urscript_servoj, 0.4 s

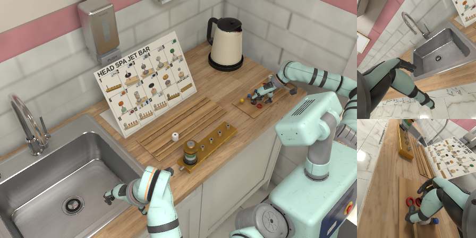R joints 31 85 -11 110 124 -72 -5, 481 -323 26, 3 4 -100, 62 79 5, 23, tips 13 15 90, 14 63 91, 5 37 63. L joints 132 125 -77 115 136 -124 83, 356 477 272, 0 1 -100, -91 -42 -1, 81, tips 13 10 103, 18 -89 104, 3 -90 105. Torso joints 181. Base. Camera -89 690 1118, 50 -46 -73, -68 -73 -1
servoj([0.5359, 1.4863, -0.1917, 1.9138, 2.1702, -1.2507, -0.0941]) # right
rq_move(183) # right
set_thumb([0.013, 0.015, 0.090]) # right
set_index([0.014, 0.063, 0.091]) # right
set_middle([0.005, 0.037, 0.063]) # right
servoj([2.3124, 2.1796, -1.3473, 2.0030, 2.3667, -2.1673, 1.4460]) # left
rq_move(0) # left
set_thumb([0.013, 0.010, 0.103]) # left
set_index([0.018, -0.089, 0.104]) # left
set_middle([0.003, -0.090, 0.105]) # left
set_torso([0.181])
set_base([0.000, 0.000, 0.0000])

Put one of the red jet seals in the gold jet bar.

servoj([0.5197, 1.4585, -0.2039, 1.9042, 2.1367, -1.2346, -0.1154]) # right
set_index([0.014, 0.064, 0.091]) # right
set_middle([0.005, 0.037, 0.062]) # right
